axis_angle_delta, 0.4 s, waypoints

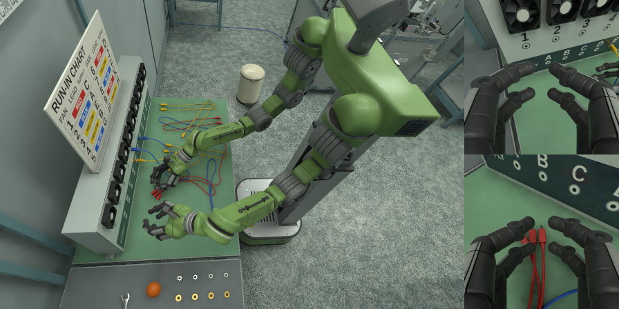R 652 146 52, 68 49 -55, 59 -81 0, 15, tips 18 -15 147, 18 16 147, -18 16 147, -18 -16 147. L 619 348 217, 78 -28 -56, -34 -94 0, 15, tips 18 16 146, 18 -16 147, -18 -16 147, -18 16 146. Base. Camera 473 593 941, -13 -55 -82, -99 7 11

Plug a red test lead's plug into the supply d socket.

right position: 0.2 -0.1 -0.1; rotation: -0.33 -0.15 -0.93 0.1; gripper: 1.5; thumb: 0.0 0.0 0.0; index: 0.0 0.0 0.0; middle: 0.0 0.1 0.0; ring: 0.0 0.0 0.0
left position: 0.0 0.0 0.0; rotation: -0.80 0.31 -0.52 0.1; gripper: 1.5; thumb: 0.0 0.0 0.1; index: 0.0 0.0 0.0; middle: 0.0 0.0 0.0; ring: 0.0 0.0 0.0
base: 0.0 0.0 0.0
